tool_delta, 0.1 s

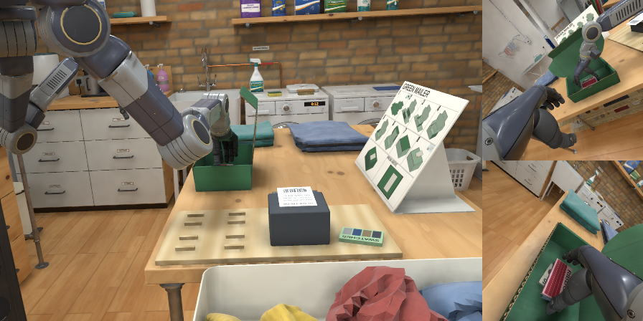R -83 380 1274, 0 100 1, 11 -1 99, 95, tips 15 -8 124, 21 102 126, 4 102 125, -13 103 121, -28 100 105. L -335 211 1336, 21 98 3, -97 21 -14, 66, tips 15 -6 124, 21 -87 126, 4 -87 126, -13 -87 122, -27 -90 109. Base. Camera 1283, -1 28 96, 100 5 0

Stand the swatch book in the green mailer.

R501498455500500500499t500500500i500500500m500501500r500499500l500502498 L500500500500500500501t500500500i500500500m500500500r500500500l500500500 B500500500
